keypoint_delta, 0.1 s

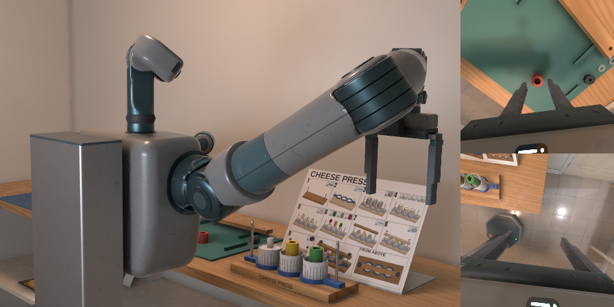R 351 262 1313, 0 100 0, 70 0 -72, 128. L -83 514 2074, 0 100 0, 99 0 12, 56. Base. Camera 592, 0 14 99, 100 -1 0

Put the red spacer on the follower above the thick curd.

R500500500500500500500500500 L501520500500499499500500499 B500500500
